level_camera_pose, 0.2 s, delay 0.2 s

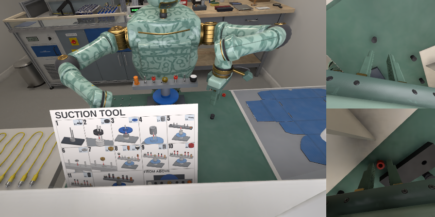R -225 548 395, -1 100 1, -88 -1 48, 27. L 193 432 488, -1 100 0, -62 -1 -78, 30. Base. Camera 577, -3 70 72, 100 5 0
R444637349499600501412499548027 L548608372499600500438499422030 B500500500

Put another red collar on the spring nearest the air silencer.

R444638349499600501412499548000
